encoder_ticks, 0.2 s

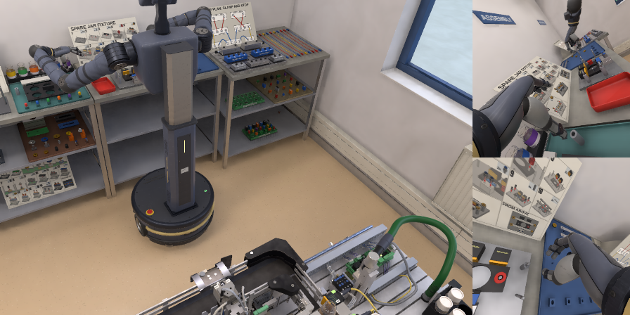R joints 93 34 -106 115 -130 84 -73, 524 -113 129, 0 2 -100, 95 -32 0, 28, tips 15 25 125, 24 68 126, 6 68 125, -10 40 66, -22 39 60. L joints 38 39 -6 63 102 -91 -76, 581 329 143, 15 -48 -86, -25 83 -50, 96, tips 15 12 123, 21 -106 124, 4 -106 125, -13 -107 122, -28 -104 102. Torso joints 731. Base. Camera -1597 701 1247, 61 -45 -65, -53 -84 8
3105,2432,842,3356,563,3003,1222,28,15,25,125,24,68,126,6,68,125,-10,40,66,-22,39,60,2486,2497,1980,2764,3208,1009,1181,96,15,12,123,21,-106,124,4,-106,125,-13,-107,122,-28,-104,102,731,0,0,2048

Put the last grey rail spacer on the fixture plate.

3112,2499,836,3371,561,2996,1211,29,15,25,125,23,68,125,6,68,125,-10,40,66,-21,39,60,2485,2497,1980,2765,3208,1009,1181,96,15,12,123,21,-106,124,4,-106,125,-13,-107,122,-28,-104,102,731,0,0,2048
